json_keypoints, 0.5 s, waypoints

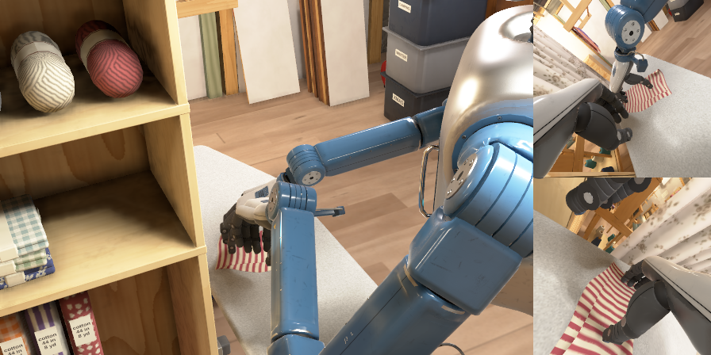R 659 -313 906, 9 -13 -99, 90 44 2, 120, tips 21 -4 176, 30 137 178, 5 137 178, -18 138 172, -39 136 151. L 565 -147 1030, 17 1 -99, -64 76 -10, 24, tips 21 -44 176, 30 -89 178, 5 -89 178, -17 -90 173, -39 -92 155. Camera 84 985 2028, 32 -78 -54, -93 -36 -5
{"right": {"points": [649.1, -297.3, 1024.7, 596.2, -343.5, 904.8, 722.4, -282.3, 907.6], "thumb": [21.2, -4.4, 176.5], "index": [29.9, 137.0, 178.0], "middle": [5.4, 137.4, 177.7], "ring": [-18.1, 138.1, 172.2], "little": [-38.8, 136.4, 151.3]}, "left": {"points": [544.5, -148.5, 1148.2, 550.9, -130.8, 1027.7, 578.7, -164.1, 1032.2], "thumb": [21.3, -44.2, 176.4], "index": [30.2, -89.1, 178.0], "middle": [5.3, -89.1, 177.6], "ring": [-17.4, -89.8, 172.6], "little": [-39.4, -92.4, 155.3]}}

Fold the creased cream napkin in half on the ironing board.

{"right": {"points": [649.6, -297.7, 1016.2, 597.0, -343.7, 896.2, 722.6, -282.8, 899.0], "thumb": [21.0, -4.4, 176.7], "middle": [5.4, 137.1, 177.6], "ring": [-18.0, 138.3, 172.1], "little": [-39.1, 137.6, 151.1]}, "left": {"points": [544.7, -148.2, 1148.3, 551.1, -130.4, 1027.8, 579.0, -163.9, 1032.3], "thumb": [21.6, -44.7, 176.7]}}
